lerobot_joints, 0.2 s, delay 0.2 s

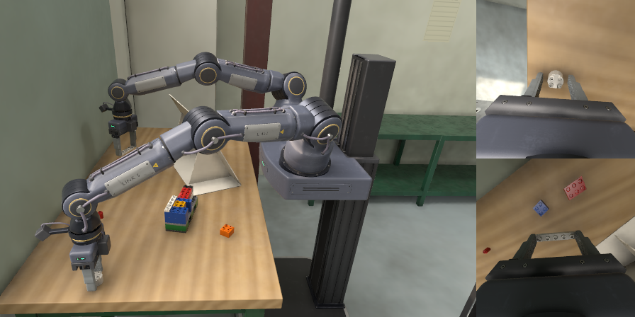R joints -18 82 -39 29 19 76 27, 684 -93 917, 0 0 -100, -38 -92 0, 79. L joints 22 78 -13 27 -6 67 -17, 635 455 819, 0 1 -100, 8 -100 -1, 50. Torso joints 592. Base. Camera 347 1070 1439, -7 -90 -43, -100 6 4
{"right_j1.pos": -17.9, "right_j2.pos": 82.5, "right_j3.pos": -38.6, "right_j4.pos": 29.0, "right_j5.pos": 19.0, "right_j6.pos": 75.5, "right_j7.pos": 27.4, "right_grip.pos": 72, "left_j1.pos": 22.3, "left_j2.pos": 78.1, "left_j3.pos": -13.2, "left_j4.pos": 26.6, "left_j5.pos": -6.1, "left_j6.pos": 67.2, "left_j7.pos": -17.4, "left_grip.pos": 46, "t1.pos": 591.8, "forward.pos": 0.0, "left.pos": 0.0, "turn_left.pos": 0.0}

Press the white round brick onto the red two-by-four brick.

{"right_j1.pos": -17.9, "right_j2.pos": 82.5, "right_j3.pos": -38.6, "right_j4.pos": 29.0, "right_j5.pos": 19.0, "right_j6.pos": 75.5, "right_j7.pos": 27.4, "right_grip.pos": 63, "left_j1.pos": 22.5, "left_j2.pos": 78.1, "left_j3.pos": -13.1, "left_j4.pos": 26.5, "left_j5.pos": -6.0, "left_j6.pos": 67.5, "left_j7.pos": -17.6, "left_grip.pos": 0, "t1.pos": 591.8, "forward.pos": 0.1, "left.pos": 0.0, "turn_left.pos": 0.0}
